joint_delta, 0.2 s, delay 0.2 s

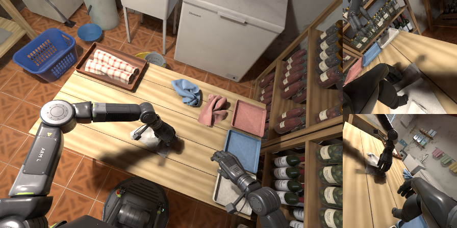R joints 80 86 -82 121 101 -40 -17, 404 -275 141, 14 16 -98, 67 71 21, 40, tips 15 19 124, 21 75 125, 4 74 125, -12 74 121, -27 77 109. L joints 88 22 -105 82 119 -48 -55, 452 -12 23, 0 2 -100, 18 98 2, 45, tips 15 -17 124, 21 -77 126, 4 -76 126, -12 -78 121, -28 -80 109. Torso joints 330. Base. Camera 251 -48 858, 39 5 -92, 34 -93 9

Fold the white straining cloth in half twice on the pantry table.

R500500500500500500500501t500500500i500500500m500500500r500500500l500500500 L501499501501500499502502t500503500i500498499m500496500r500497500l500497500 B500500500
